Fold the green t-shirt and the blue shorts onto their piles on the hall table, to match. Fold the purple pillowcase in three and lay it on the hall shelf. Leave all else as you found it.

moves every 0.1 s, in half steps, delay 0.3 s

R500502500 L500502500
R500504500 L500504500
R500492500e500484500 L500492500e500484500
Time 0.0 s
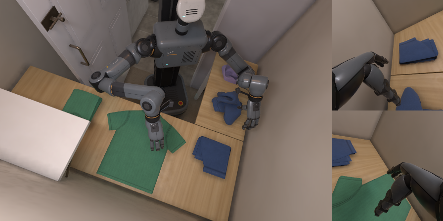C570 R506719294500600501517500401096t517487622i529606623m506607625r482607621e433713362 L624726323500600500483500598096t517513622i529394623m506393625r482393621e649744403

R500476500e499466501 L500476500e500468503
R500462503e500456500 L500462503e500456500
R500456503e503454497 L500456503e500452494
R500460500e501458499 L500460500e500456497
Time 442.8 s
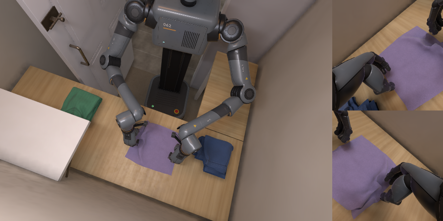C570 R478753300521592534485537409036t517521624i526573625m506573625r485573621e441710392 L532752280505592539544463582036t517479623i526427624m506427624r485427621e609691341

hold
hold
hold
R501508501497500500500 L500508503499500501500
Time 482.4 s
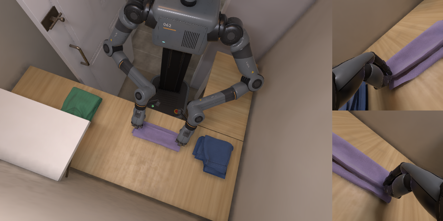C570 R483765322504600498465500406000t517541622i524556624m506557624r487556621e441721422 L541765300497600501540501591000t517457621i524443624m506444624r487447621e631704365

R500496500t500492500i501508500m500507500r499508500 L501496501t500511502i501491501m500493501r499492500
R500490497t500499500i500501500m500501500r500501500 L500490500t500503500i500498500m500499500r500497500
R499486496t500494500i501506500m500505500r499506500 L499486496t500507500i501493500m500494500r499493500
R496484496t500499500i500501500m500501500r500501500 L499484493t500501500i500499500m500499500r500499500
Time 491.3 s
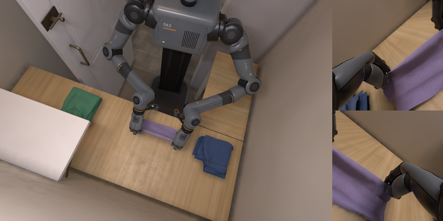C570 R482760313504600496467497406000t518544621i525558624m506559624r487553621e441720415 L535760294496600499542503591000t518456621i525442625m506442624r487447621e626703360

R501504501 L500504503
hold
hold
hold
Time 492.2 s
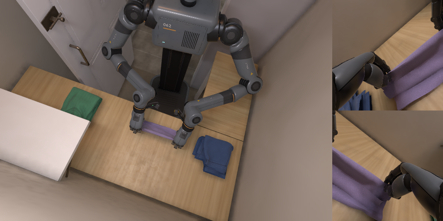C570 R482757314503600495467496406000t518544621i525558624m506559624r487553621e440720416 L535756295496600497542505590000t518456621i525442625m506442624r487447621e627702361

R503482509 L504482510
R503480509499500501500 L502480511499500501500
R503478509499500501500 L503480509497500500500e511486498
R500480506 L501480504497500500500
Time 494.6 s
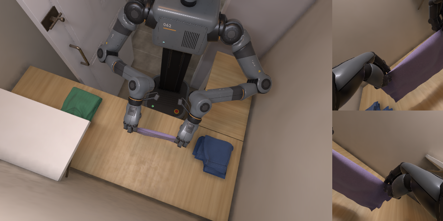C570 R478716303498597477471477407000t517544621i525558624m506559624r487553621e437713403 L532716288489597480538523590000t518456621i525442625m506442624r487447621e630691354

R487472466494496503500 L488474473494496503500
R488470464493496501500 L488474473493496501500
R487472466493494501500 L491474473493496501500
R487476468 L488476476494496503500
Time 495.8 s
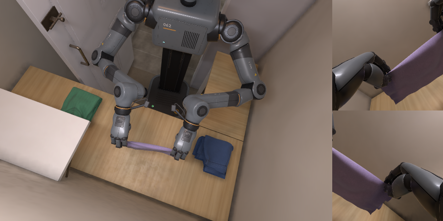C570 R470697283498594466480466408000t517544621i525558624m506559624r487553621e434704391 L525696272487594468530534589000t518456621i525442625m506442624r487447621e619687344

R500506500
hold
hold
hold
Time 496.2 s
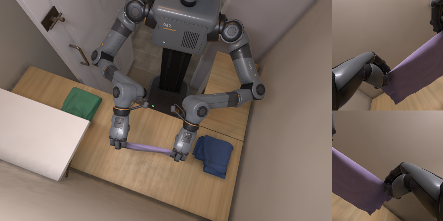C570 R470695282498594465481466408000t517544621i525558624m506559624r487553621e434703390 L525695271487594468529534589000t518456621i525442625m506442624r487447621e618687343

hold
hold
hold
hold
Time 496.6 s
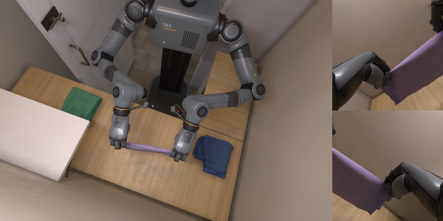C570 R470695282498594465481466408000t517544621i525558624m506559624r487553621e434703389 L525695271487594468529535589000t518456621i525442625m506442624r487447621e618687343

hold
R500504500 L500504500e504488499
R500496500e496484501 L500496500e503482500
R500486500e496474501 L501484501e501478501
R499476501e499468501 L500476503e500470500
R500466503e500462500 L499468501e500462500
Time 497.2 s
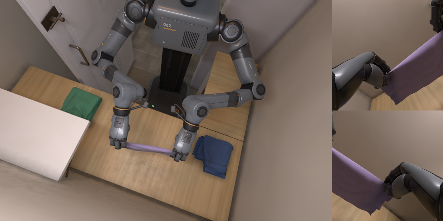C570 R470695282498594465481466408000t517544621i525558624m506559624r487553621e434702389 L525695271487594468529534589000t518456621i525442625m506442624r487447621e619686343

R501460501e499456499 L500460500e499456499
R500454500e499454496 L500454500e500454497
R500462500e500458497 L501460501e501458499
R500468500e500462500 L500466500e500460500
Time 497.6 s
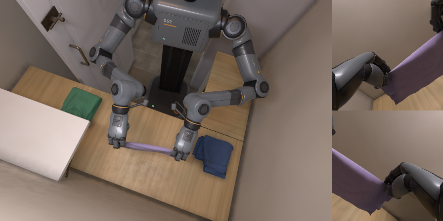C570 R470687282498594465481465408000t517544621i525558624m506558624r487553621e434693389 L525687271487594468529534589000t518456621i525442625m506442624r487447621e618677343

R500472500e500462503 L500472500e501462501
R500470500e500462503 L500470500e501462501
R499468501e499460501 L500466500e500460500
R499468501e499460501 L500468500e500460500
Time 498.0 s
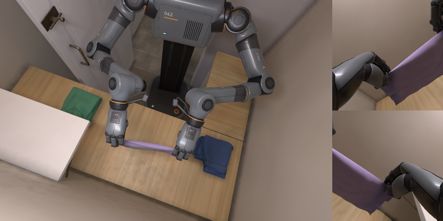C570 R470676282498594465481465408000t517544621i525558624m506558624r487553621e434684389 L525676271487594468529535589000t518456621i525442625m506442624r487447621e618667343

R500468500e500460500 L501468501e501460501
R500466500e500460500 L501466501e501460501
R500468500e500460500 L500468500e500460500
R500468500e500460500 L500468500e500460500
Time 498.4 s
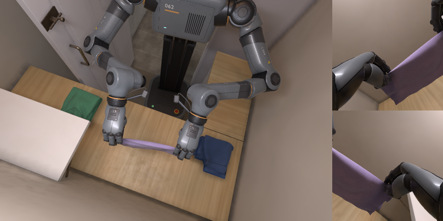C570 R470669282498594465481465408000t517544621i525558624m506558624r487553621e434677389 L525669271487594468529535589000t518456621i525442625m506442624r487447621e618661342

R500468500e500460500 L500468500e500460500
R501468501e499460501 L500468500e501460501
R500470503e500460503 L500468500e501460501
R499466501e500460503 L501466501e501458501
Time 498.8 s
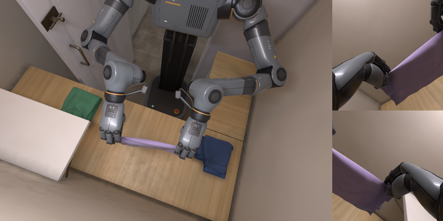C570 R470660282498594465481466408000t517544621i525558624m506558624r487553621e434668389 L525659271487594468529534589000t518456621i525442625m506442624r487447621e618652343

R500464500e500458500 L501466501e500458500
R500464500e500458500 L500464500e500458500
R500468500e499460501 L500468500e500458500
R500474500e500462503 L500474500e501462501
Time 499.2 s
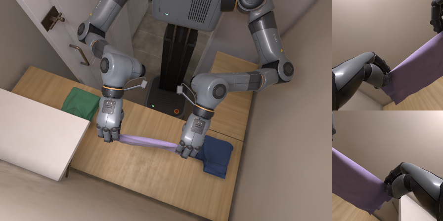C570 R470651282498594465481466408000t517544621i525558624m506558624r487553621e434659389 L525650271487594468529535589000t518456621i525442625m506442624r487447621e618643343

R500484500e500468506 L500484500e503468503
R500494500e500482506 L500494500e501482501
hold
R500506500
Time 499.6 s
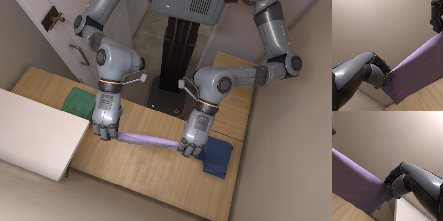C570 R470642282498594465481465408000t517544621i525558624m506558624r487553621e434650389 L525642271487594468529535589000t518456621i525442625m506442624r487447621e618634343

hold
hold
hold
hold
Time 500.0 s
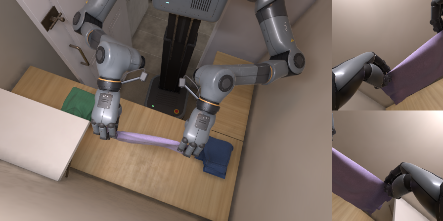C570 R470641282498594465481466408000t517544621i525558624m506558624r487553621e434647390 L525640271487594468529534589000t518456621i525442625m506442624r487447621e618631343

hold
hold
Re521520499
Re550542497
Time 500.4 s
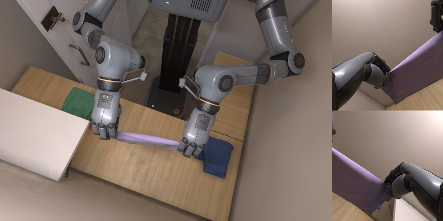C570 R470640282498594465481466408000t517544621i525558624m506558624r487553621e434647390 L525640271487594468529535589000t518456621i525442625m506442624r487447621e618631343

Re564548498
Re568544496
Re571540496
Re572534495
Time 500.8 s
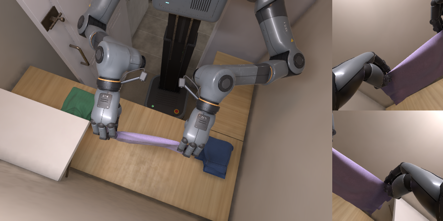C570 R470640282498594465481466408000t517544621i525558624m506558624r487553621e443654389 L525640271487594468529534589000t518456621i525442625m506442624r487447621e618631343

Re575528495
Re578522495
Re572516495
Re544508497
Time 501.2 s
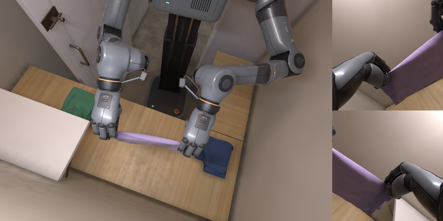C570 R470640282498594465481466408000t517544621i525558624m506558624r487553621e455661388 L525640271487594468529534589000t518456621i525442625m506442624r487447621e618631343

hold
hold
hold
hold
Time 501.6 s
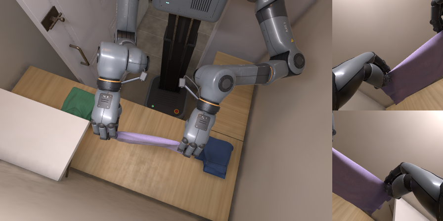C570 R470640282498594465481466408000t517544621i524558624m506558624r487553621e469664387 L525640271487594468529534589000t518456621i525442625m506442624r487447621e618631343

L501508501
hold
B501500498
B505500489
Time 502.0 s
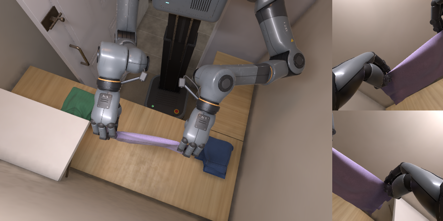C570 R470640282498594465481466408000t517544621i525558624m506558624r487553621e469664387 L525640271487594468529534589000t518456621i525442625m506442624r487447621e619631343

B510500473
R494510497 L494510497 B516499454
R490512495 B521499439
L489510494 B525498429
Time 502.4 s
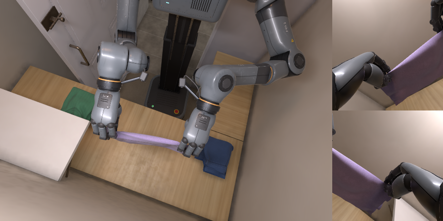C570 R469640282497594465480465408000t517544621i525558624m506558624r487553621e468664387 L524640271487594468529535589000t518456621i525442625m506442624r487447621e618631342

R490512498 B527498422
L494508503t502483492 B527497420
B527497423
B524497430
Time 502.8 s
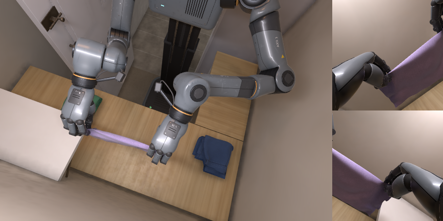C570 R445640285492594466467465412000t517544621i525558624m506558624r487553621e460664389 L498640266482594470542535584000t518456621i525442625m506443624r487447621e601631323

L503504503 B520498443
B516498458
R507504502 L507504499 B510498475
R508504500 L510506499
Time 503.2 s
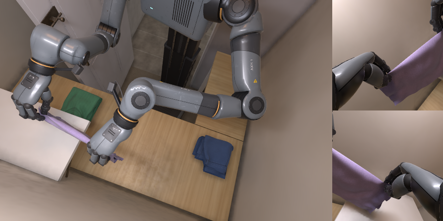C570 R408641299485594469447466422000t517544621i525558624m506558624r487553621e447664398 L455640268476594475561534572000t518456621i525442625m506443624r487447621e566631297

R511504500
L510504502
L506506500
hold
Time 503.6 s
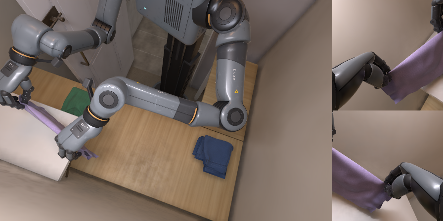C570 R398641304483594470442466426000t517544621i525558624m506558624r487553621e445664400 L443640270475594477565534568000t518456621i525442625m506443624r487447621e559631294

R493510498
hold
hold
hold
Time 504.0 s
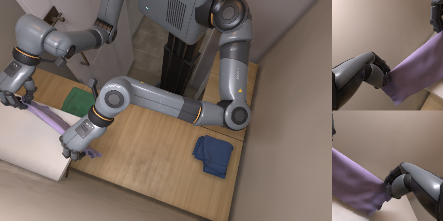C570 R400640304483594470443465426000t517544621i525558624m506558624r487553621e445664399 L445640270474594477565535568000t518456621i525442625m506443624r487447621e560631294

hold
R500502500 L500502500 B500500500
hold
hold
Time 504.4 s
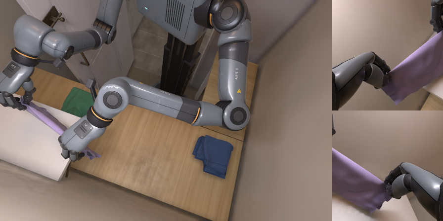C570 R400640304483594470443466426000t517544621i525558624m506558624r487553621e445664399 L445640270474594477565535568000t518456621i525442625m506443624r487447621e560631294

hold
hold
hold
hold
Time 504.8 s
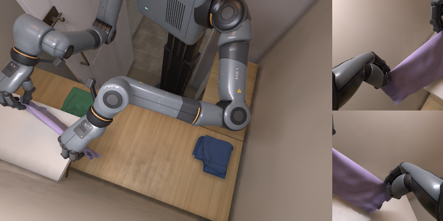C570 R400640303483594470443466426000t517544621i525558624m506558624r487553621e445664398 L445640270475594477565534568000t518456621i525442625m506443624r487447621e560631294

hold
hold
hold
hold
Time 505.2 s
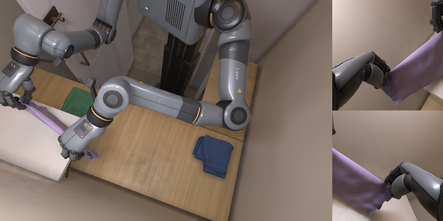C570 R400640303483594470443466426000t517544621i525558624m506558624r487553621e445664398 L445639270474594477565534568000t518456621i525442625m506443624r487447621e560631294

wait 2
R499508501e491498505 L498508504
R493508504e483498511 L494508505
R486508505500498500500e477496513 L490506510500498500500
R481508507e473494515 L485506514500496500500
R473508509500496500500e468492519 L480508519500496500500
R469508510e471492516 L477510522500496500500
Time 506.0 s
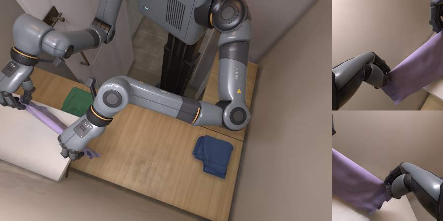C570 R399640304483594470443466426000t517544621i525558624m506558624r487553621e443663400 L444640271474594477565535568000t518456621i525442625m506443624r487447621e560631294

R466508510501496501500 L474508525500494500500
R464508512501494501500 L472508526501494499500
R459508514 L469508529501494499500
R456508514501496499500 L468508530500492500500
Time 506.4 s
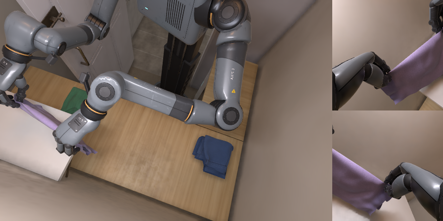C570 R394640305484594470445466424000t517544621i525558624m506558624r487553621e436662403 L440640274475594476563534570000t518456621i525442625m506443624r487447621e554632294

R454508513503494500500 L467508529500492500500
R456510511501494501500 L465508530500494500500
R457510513501494501500 L467508529500494500500
R457508513 L469508529501492499500e457492510
